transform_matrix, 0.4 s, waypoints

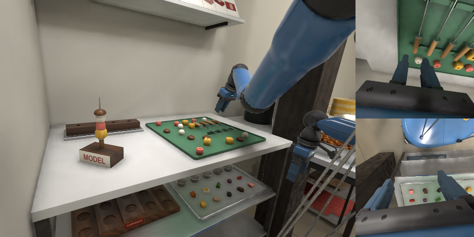R 192 -224 762, 7 0 -100, 0 100 0, 94. L 603 -222 938, 42 -4 -91, 8 100 0, 29. Camera -2 560 1129, 75 -61 -26, -62 -78 6
right matrix: -0.997 -0.003 0.071 0.192 -0.003 1.000 0.000 -0.224 -0.071 0.000 -0.997 0.762; gripper: 0.094
left matrix: -0.903 0.079 0.423 0.603 0.071 0.997 -0.036 -0.222 -0.425 -0.003 -0.905 0.938; gripper: 0.029

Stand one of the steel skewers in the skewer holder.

right matrix: -0.997 -0.003 0.072 0.192 -0.003 1.000 0.001 -0.225 -0.072 0.000 -0.997 0.757
left matrix: -0.902 0.079 0.424 0.603 0.070 0.997 -0.037 -0.222 -0.426 -0.004 -0.905 0.933
